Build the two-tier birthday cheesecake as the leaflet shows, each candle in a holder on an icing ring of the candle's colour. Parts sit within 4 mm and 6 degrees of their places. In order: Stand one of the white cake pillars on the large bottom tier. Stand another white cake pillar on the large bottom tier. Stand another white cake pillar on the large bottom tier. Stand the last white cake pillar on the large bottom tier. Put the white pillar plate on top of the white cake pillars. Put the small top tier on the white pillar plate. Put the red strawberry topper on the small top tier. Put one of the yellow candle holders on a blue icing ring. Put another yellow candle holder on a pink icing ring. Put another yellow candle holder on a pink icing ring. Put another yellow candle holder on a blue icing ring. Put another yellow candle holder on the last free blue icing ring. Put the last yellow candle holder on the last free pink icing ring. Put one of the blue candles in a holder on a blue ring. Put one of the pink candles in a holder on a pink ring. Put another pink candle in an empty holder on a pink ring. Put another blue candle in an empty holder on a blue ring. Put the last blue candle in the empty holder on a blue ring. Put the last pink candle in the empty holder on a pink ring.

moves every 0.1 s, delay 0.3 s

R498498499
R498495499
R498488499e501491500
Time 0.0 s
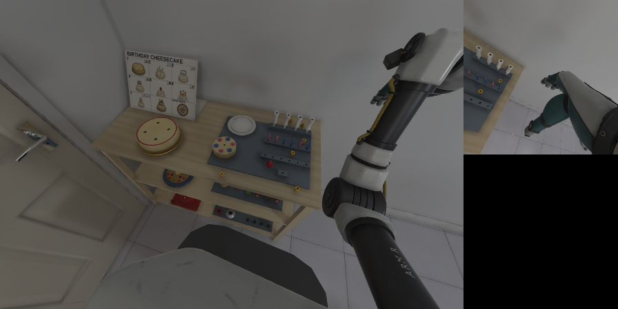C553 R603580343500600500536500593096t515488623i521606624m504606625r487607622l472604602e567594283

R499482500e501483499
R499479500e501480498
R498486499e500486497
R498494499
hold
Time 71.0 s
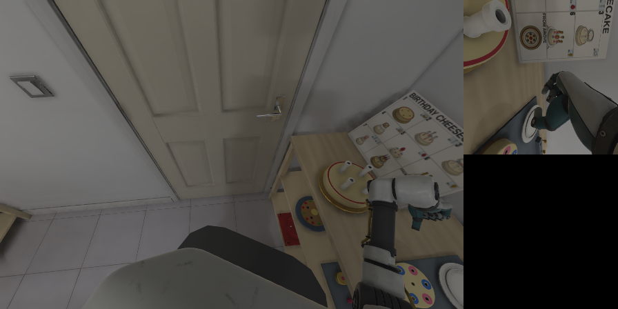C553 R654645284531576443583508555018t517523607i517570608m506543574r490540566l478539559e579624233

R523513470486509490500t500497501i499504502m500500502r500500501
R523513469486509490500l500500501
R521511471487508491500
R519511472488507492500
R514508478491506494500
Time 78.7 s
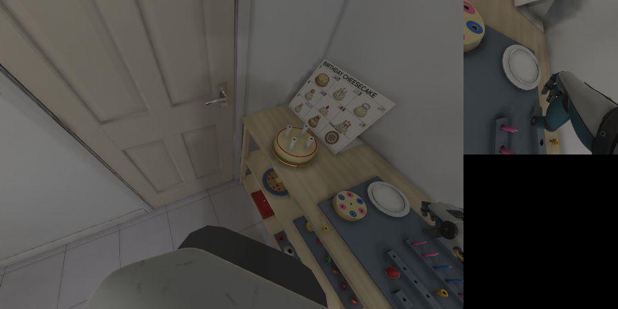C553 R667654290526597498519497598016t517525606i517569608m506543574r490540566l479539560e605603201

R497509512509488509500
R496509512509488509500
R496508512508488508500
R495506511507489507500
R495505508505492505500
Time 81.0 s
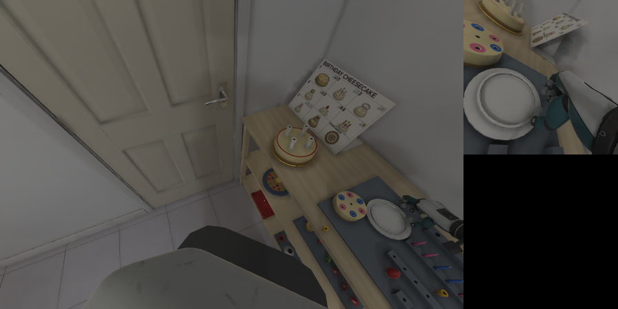C553 R663664301496596527486472595016t517525606i517569608m506543574r490540566l479539560e608601222

R484497492500516500500
R482497492500518500500
R480498493500519500500
R480498494500519500500
R481498494500519500500
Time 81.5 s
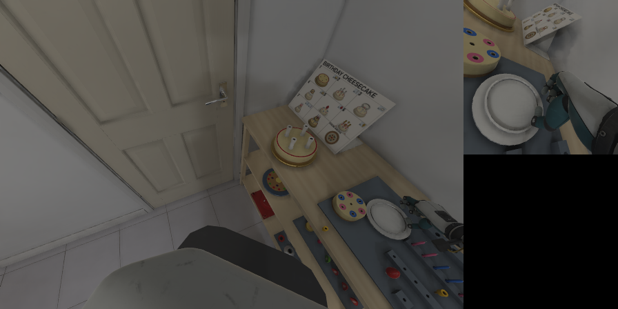C553 R659662299501596527503473596016t517525606i517569608m506543574r490540566l479539560e606603207

R482498493501519500500
R482499493501519500500
R482500493500519500500
R483500493500520500500
R483499493500520500500
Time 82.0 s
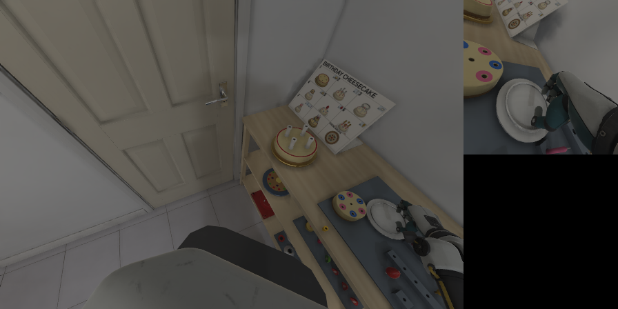C553 R651661295510596526534473590016t517525606i517569608m506543574r490540566l479539560e597608193

R482499493500520500500
R483499493499519499500
R484501493499518499500
R486502495500516500500
R489504497500512500500
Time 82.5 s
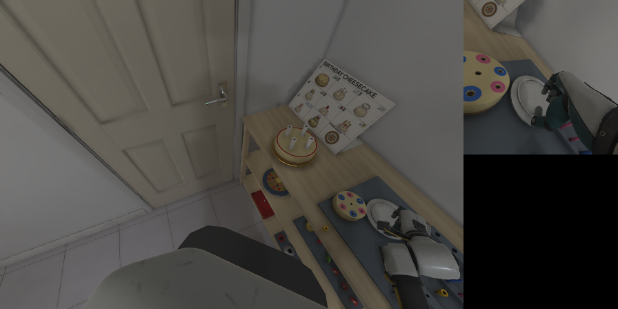C553 R642661291517596521563472573016t517525606i517569608m506543574r490540566l479539560e584617190

R493505498500508500500
R496503499499505500500
hold
R499499501500500500500
hold
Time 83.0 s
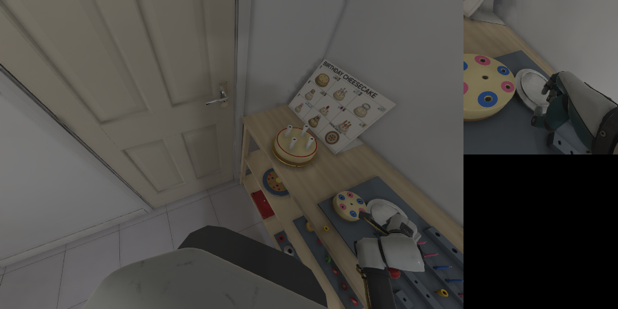C553 R636663288522596516579472555016t517525606i517569608m506543574r490540566l479539560e572624193

hold
R500499499498499498500
R501498498496498497500
R502497495494497494500
R503496493491495491500
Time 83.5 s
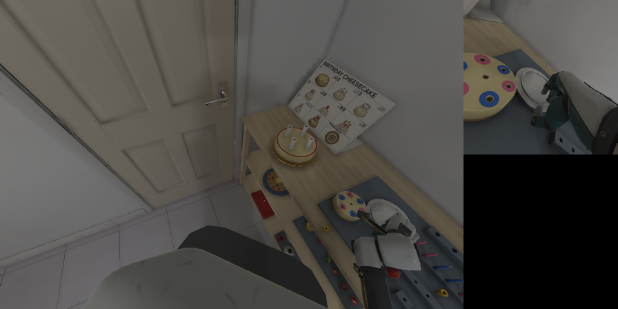C553 R636664287523596516580472553016t517525606i517569608m506543574r490540566l479539560e571625194

R504496491488494489500
R505496490487493488500
R505496489487492487500
R505497489487492487500
R505497489486493487500
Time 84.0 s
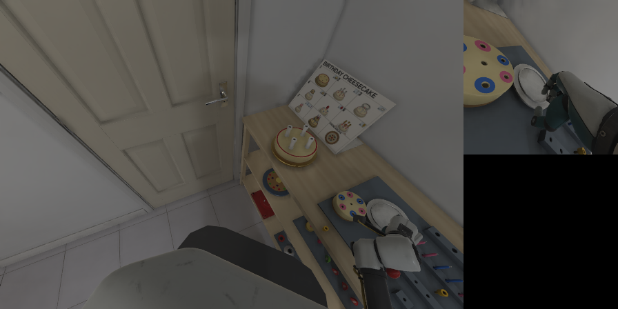C553 R638663284534594505573471562016t517525606i517569608m506543574r490540566l479539560e571625193

R505497489486493487500
R505497489487493487500
R505497489487493487500
R506497489487492488500
R506497489486492488500
